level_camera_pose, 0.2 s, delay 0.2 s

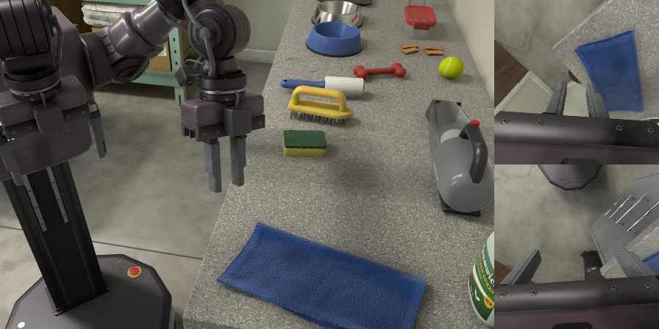R -278 416 538, 0 100 0, 83 0 55, 110. L -28 425 507, 3 95 -32, 81 17 57, 29. Camera 1527, 0 62 79, 100 -1 0
R430604384500600500583500555110 L493606377503595468581517557029

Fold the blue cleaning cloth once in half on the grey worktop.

R431604384 L500599373501592460585521548029
